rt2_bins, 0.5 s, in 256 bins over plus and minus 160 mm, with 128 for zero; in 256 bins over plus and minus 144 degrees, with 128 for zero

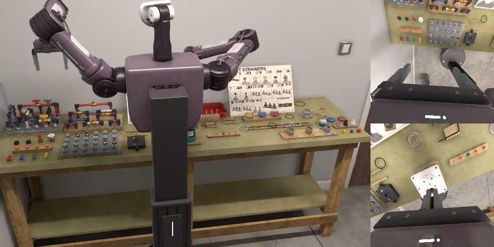R 402 -168 209, 0 0 -100, -33 -94 0, 6. L 314 467 496, 0 0 -100, 0 -100 0, 110. Base. Camera -1292 133 1064, 86 -14 -49, -16 -99 0

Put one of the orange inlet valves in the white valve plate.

0 124 141 109 128 128 131 255 128 128 128 128 128 128 0 128 128 128
